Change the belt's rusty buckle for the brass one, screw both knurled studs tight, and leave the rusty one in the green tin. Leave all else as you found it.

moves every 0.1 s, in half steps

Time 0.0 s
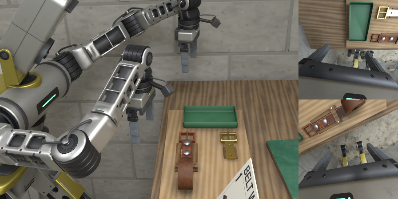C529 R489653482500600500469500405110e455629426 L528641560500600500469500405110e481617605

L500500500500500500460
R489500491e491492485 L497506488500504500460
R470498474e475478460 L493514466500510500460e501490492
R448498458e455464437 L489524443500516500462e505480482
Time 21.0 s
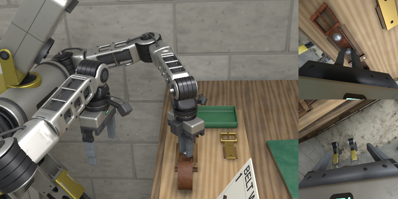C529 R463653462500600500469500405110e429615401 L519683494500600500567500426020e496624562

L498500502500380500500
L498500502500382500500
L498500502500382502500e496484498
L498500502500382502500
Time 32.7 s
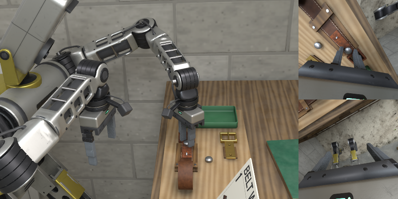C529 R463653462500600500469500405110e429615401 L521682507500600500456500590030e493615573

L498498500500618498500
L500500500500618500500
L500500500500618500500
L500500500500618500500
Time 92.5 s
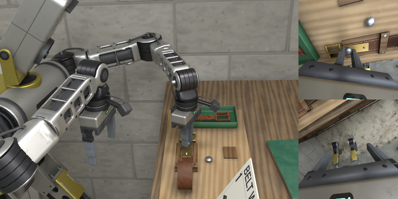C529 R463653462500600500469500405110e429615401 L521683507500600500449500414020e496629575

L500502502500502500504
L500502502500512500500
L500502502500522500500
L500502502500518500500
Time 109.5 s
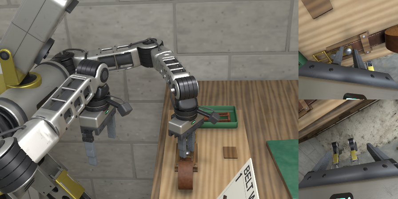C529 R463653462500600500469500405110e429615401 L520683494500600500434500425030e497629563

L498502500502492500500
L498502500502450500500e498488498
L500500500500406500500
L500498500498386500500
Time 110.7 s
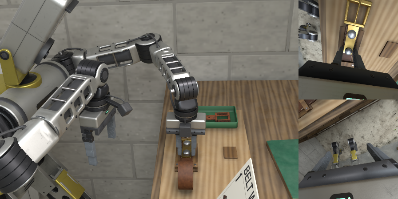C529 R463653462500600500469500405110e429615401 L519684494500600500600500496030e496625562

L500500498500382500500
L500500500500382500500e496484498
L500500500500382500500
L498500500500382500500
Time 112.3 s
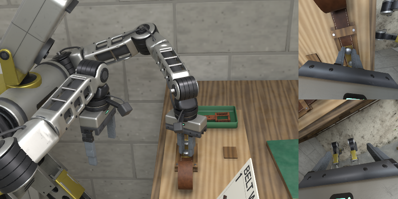C529 R463653462500600500469500405110e429615401 L519683494500600500417500556021e494616561

L500502498500594500500
L500500498500614500500
L500500498500618500500
L500500500500618500500
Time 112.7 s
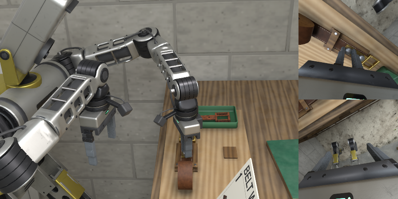C529 R463653462500600500469500405110e429615401 L519683494500600500488500599021e495619562

L500500500500618500500e502508502
L500500500500618500500
L500500500500618500500
L500500500500618500500
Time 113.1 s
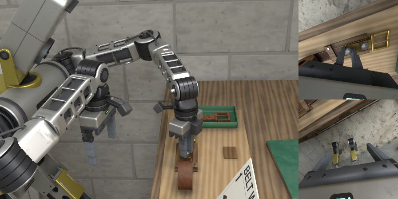C529 R463653462500600500469500405110e429615401 L519683494500600500569500572021e495622562

L500500500500620500500
L500502500500620500500
L500502500500618500500
L500502502500618500500e500504504
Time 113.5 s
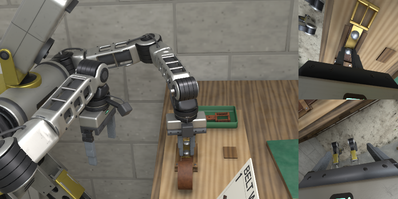C529 R463653462500600500469500405110e429615401 L519683494500600500600500502021e496625562

L500500502500618500500
L500500502500618500500
L500500500500618500500
L500502500500618500500
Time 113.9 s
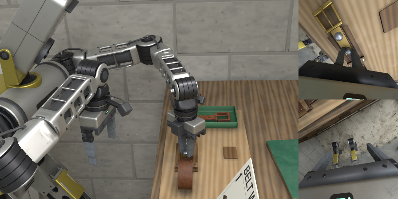C529 R463653462500600500469500405110e429615401 L519684494500600500556500417021e496626563

L500502500500618500500
L500502500500620500500
L500502500500620500500
L500502500500618500500e500502502
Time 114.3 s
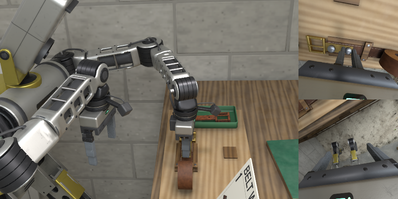C529 R463653462500600500469500405110e429615401 L519684494500600500470500404021e497629563

L500502498500610500500
L500502498500570500500
hold
hold
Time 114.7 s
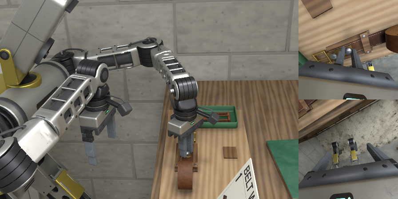C529 R463653462500600500469500405110e429615401 L519684494500600500434500425021e497629563

hold
L500502500500500500515
L500502498500500500509
hold
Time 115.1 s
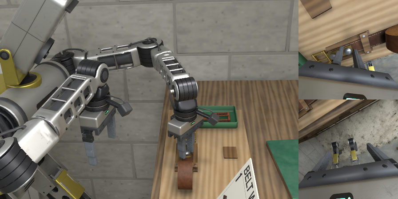C529 R463653462500600500469500405110e429615401 L519684494500600500434500425030e497629563

hold
L500498500500472500500
L500498502500426500500
L500500502500392500500
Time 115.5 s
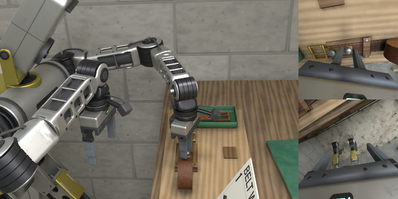C529 R463653462500600500469500405110e429615401 L519684494500600500465500406030e497629563

L500500500500382500500
L500500498500382500500e498488498
L500500498500382500500
L500500500500382500500
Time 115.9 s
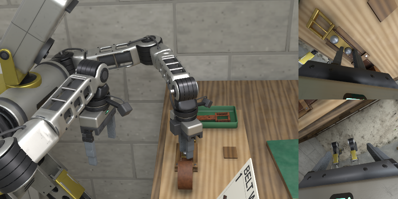C529 R463653462500600500469500405110e429615401 L519684494500600500541500409030e496627562

L500500500500382500500
L500498500500382500500
L500498500500382500500
L500500500500382500500e498488498
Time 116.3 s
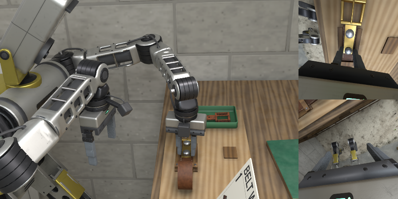C529 R463653462500600500469500405110e429615401 L519684494499600500599501485030e496625562

L500502500500382498500
L500500500500382498500
L500500500500382500500
L500500500500382500500e496486500
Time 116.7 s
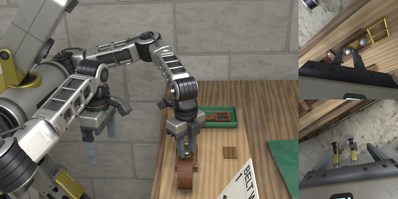C529 R463653462500600500469500405110e429615401 L519684494500600500574500568030e496623562

L500500500500382500500
L500500500500382500500
L500502500500382500500
L500500500500382500500
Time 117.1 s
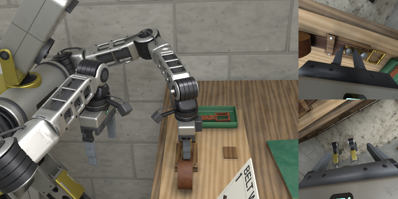C529 R463653462500600500469500405110e429615401 L519684494500600500494500600030e495621562

L500498500500382500500e494480497
L500498500500380500500
L500500500500380500500
L500500500500408500470
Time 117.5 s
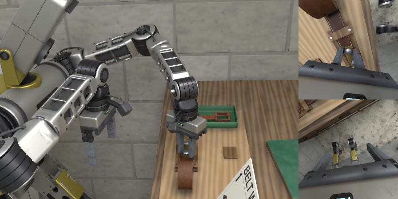C529 R463653462500600500469500405110e429615401 L519684494500600500420500559030e494617561

L500500500500456500500
hold
L500500500
L500500500500528500500
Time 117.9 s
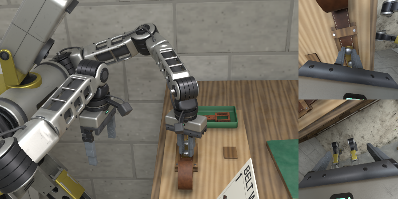C529 R463653462500600500469500405110e429615401 L519684494500600500415500552020e494616561

L500500500500574500500
L500500500500606500500
L500500500500616500500
L500500500500618500500
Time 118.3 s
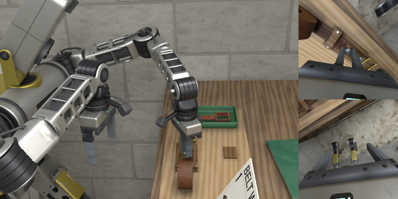C529 R463653462500600500469500405110e429615401 L519684494500600500476500597020e495619562

L500500500500618500500
L500500500500618500500e502508502
L500500500500618500500
L500500500500620500500
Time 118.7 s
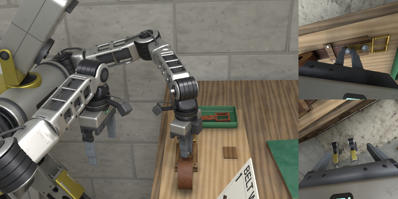C529 R463653462500600500469500405110e429615401 L519684494500600500561500580020e495622562

L500500500500620500500
L500500500500618500500
L500500500500618500500
L500500500500618500500
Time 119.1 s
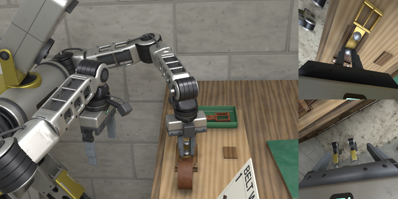C529 R463653462500600500469500405110e429615401 L519684494500600500599500514020e496625563

L500500500500618500500e500502502
L500500500500618500500
L500500500500618500500
L500500500500618500500
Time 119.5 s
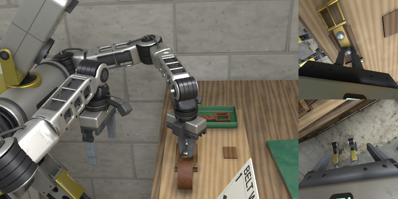C529 R463653462500600500469500405110e429615401 L519684494500600500573500432020e496626563

L498500500500618500500
L498500500500620500500
L500500500500620500500
L500500500500618500500
